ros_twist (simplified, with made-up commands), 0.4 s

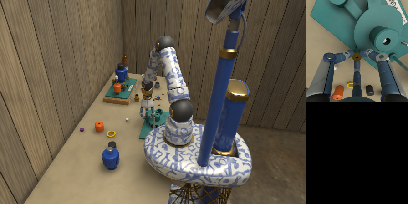R 271 -328 73, 0 0 -100, -20 98 0, 20, tips 0 -18 145, 15 8 145, -16 10 146. Base. Camera 94 875 1042, 9 -81 -57, -99 -14 3

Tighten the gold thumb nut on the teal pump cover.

twist: {linear: {x: 0.001, y: 0.001, z: -0.001}, angular: {x: 0.00, y: -0.01, z: -2.19}}
gripper: {position: 0.004}
thumb: {thumb_x: 0.000, thumb_y: 0.011, thumb_z: -0.005}
index: {index_x: -0.013, index_y: -0.005, index_z: -0.011}
middle: {middle_x: 0.012, middle_y: -0.009, middle_z: -0.009}
cmd_vel: {linear: {x: 0.000, y: 0.000}, angular: {z: 0.000}}
